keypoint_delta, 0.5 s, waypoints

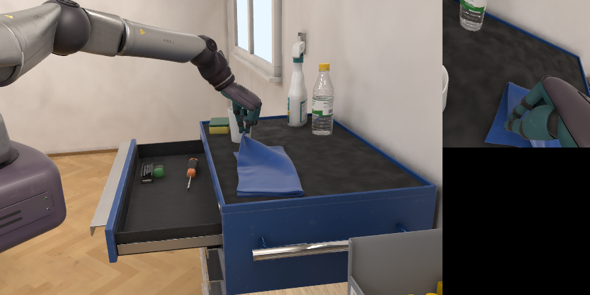R 50 307 1067, -6 98 16, 99 8 -13, 0, tips 17 39 126, 16 53 126, 7 45 65, -10 42 58, -21 41 53. Camera 445, -1 32 95, 100 4 0

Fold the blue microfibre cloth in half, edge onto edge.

R489523510494499493495500495t499514496i502488496m500500499r500500500l500500500
